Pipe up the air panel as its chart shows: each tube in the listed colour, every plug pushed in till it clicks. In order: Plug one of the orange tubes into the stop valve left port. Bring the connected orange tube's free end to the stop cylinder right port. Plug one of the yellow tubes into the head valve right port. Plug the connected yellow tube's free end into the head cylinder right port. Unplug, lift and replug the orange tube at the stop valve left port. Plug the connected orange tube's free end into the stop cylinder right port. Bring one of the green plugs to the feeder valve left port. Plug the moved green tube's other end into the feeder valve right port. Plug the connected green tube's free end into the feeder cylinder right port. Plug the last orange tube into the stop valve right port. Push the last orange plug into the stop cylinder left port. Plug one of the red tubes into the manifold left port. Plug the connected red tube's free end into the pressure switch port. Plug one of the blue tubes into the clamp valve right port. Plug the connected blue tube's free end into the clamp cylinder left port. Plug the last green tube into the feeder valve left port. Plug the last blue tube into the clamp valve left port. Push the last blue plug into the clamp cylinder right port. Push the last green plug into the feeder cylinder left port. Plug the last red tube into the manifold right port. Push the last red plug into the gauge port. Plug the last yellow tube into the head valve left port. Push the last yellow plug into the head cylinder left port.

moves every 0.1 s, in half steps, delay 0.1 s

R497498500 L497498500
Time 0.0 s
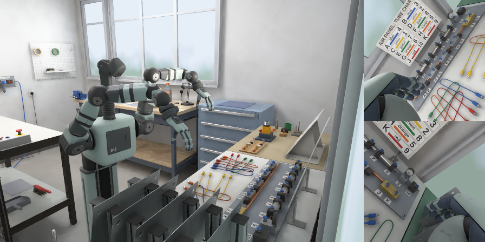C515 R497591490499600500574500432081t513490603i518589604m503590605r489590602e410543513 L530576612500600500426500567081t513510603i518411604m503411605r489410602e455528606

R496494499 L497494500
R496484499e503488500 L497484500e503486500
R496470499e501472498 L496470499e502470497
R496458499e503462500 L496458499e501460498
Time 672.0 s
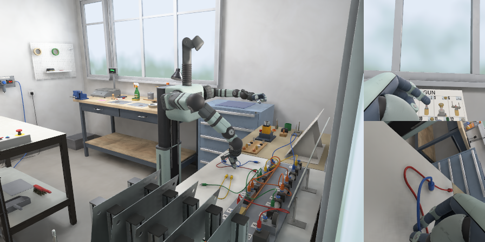C515 R570655578526596504483500599001t512529604i514549605m506536558r492534552e514559559 L642582694505541409412545516016t513481604i513440605m505464562r492467556e560578782

Rt501493500i499507500m500500502r500499503
Rt500498500m500500502r500499502
hold
Ri500499500
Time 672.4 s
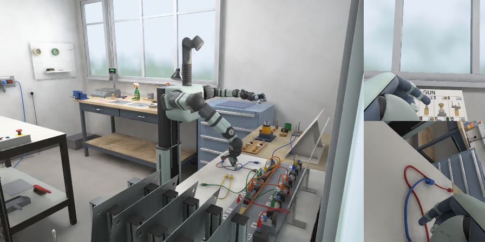C515 R570655578526596504483500599017t512519604i513560605m506536562r492534555e514559559 L642582694505541409412545516016t513481604i513440605m505464562r492467556e560578782

hold
hold
R498498499
R496488499
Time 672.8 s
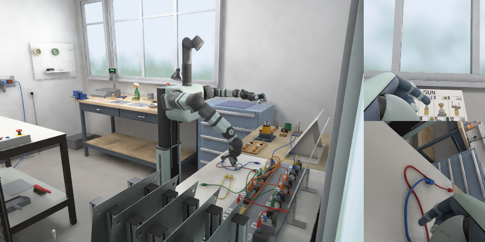C515 R570655578526596504483500599016t512519604i513560605m506536563r492534556e514559559 L642582694505541409412545516016t513481604i513440605m505464562r492467556e560578782

R491476498
R484458498
R481442498
R478432496
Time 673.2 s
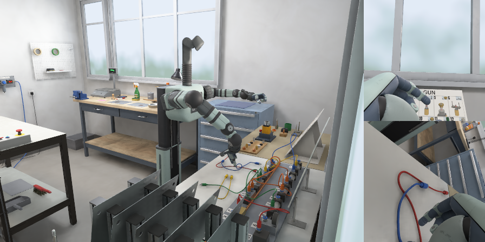C515 R569649578526596504483500599016t512519604i513560605m506536563r492534556e512555559 L642582694505541409412545516016t513481604i513440605m505464562r492467556e560578782

R474430495
R476440495
R482454497
R490474497
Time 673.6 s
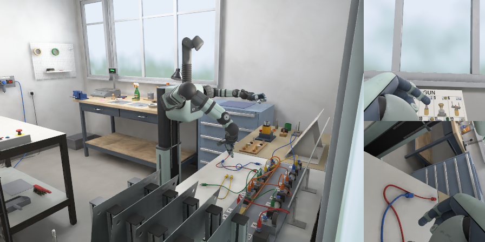C515 R564635577527596504484500599016t512519604i513560605m506536563r492534556e504545559 L642582694505541409412545516016t513481604i513440605m505464562r492467556e560578782

R496490499
hold
hold
hold
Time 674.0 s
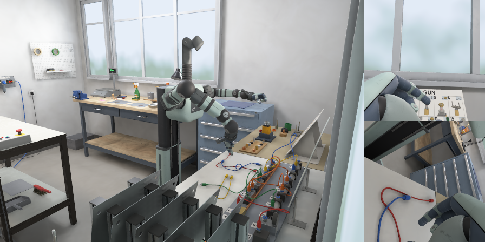C515 R564633577526596504483500599016t512519604i513560605m506536563r492534556e503542559 L642582694505541409412545516016t513481604i513440605m505464562r492467556e560578782

hold
hold
hold
hold
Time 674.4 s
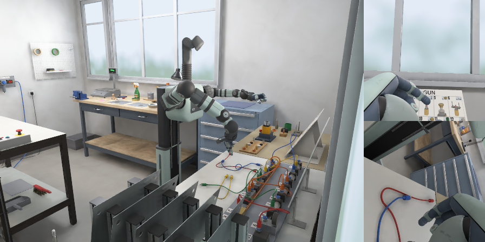C515 R564633577526596504483500599016t512519604i513560605m506536563r492534556e503542559 L642582694505541409412545516016t513481604i513440605m505464562r492467556e560578782

R497500500
hold
hold
hold
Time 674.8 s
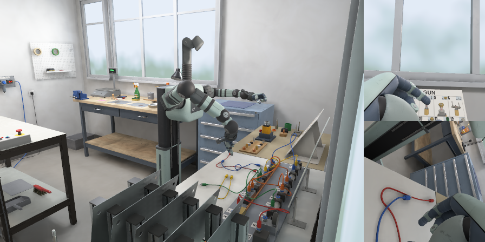C515 R564633577526596504483500599016t512519604i513560605m506536563r492534556e503542559 L642582694505541409412545516016t513481604i513440605m505464562r492467556e560578782

hold
hold
hold
hold
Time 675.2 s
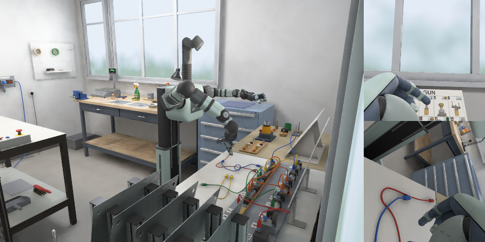C515 R564633577526596504483500599016t512519604i513560605m506536563r492534556e503542559 L642582694505541409412545516016t513481604i513440605m505464562r492467556e560578782

hold
hold
hold
hold
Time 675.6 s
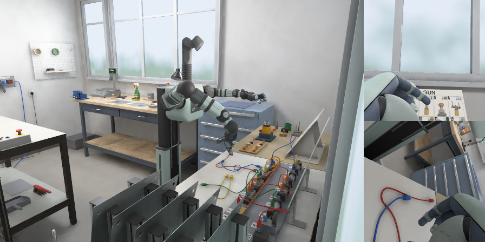C515 R564633577526596504483500599016t512519604i513560605m506536563r492534556e503542559 L642582694505541409412545516016t513481604i513440605m505464562r492467556e560578782

hold
hold
hold
hold
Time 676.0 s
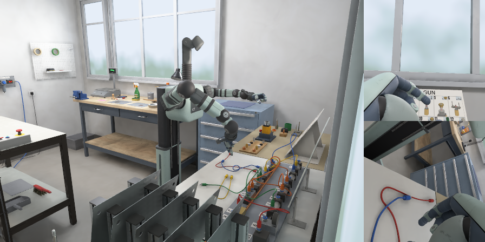C515 R564633577526596504483500599016t512519604i513560605m506536563r492534556e503542559 L642582694505541409412545516016t513481604i513440605m505464562r492467556e560578782

hold
hold
hold
hold
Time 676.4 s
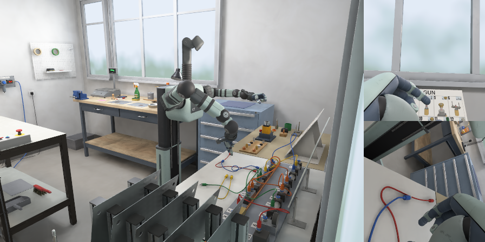C515 R564633577526596504483500599016t512519604i513560605m506536563r492534556e503542559 L642582694505541409412545516016t513481604i513440605m505464562r492467556e560578782

hold
hold
R494500505506512505500
R492502511514526511500
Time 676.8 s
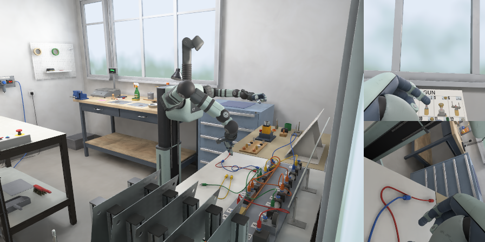C515 R564633577526596505484499599016t512519604i513560605m506536563r492534556e503542559 L642582694505541409412545516016t513481604i513440605m505464562r492467556e560578782

R490502513516532512500e475532481
R490502513516532512500
R490502513516532512500
R491502516516530512500
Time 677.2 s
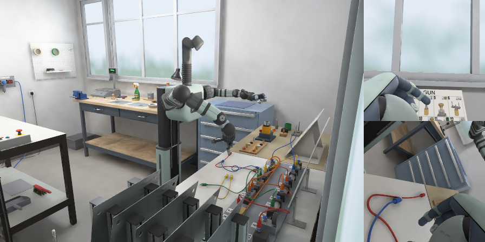C515 R562634580518598511509487599016t512519604i513560605m506536563r492534556e497548555 L642582694505541409412545516016t513481604i513440605m505464562r492467556e560578782

R491502516516530512500
R490504513516532512500
R490504513516532512500
R490504513516530512500
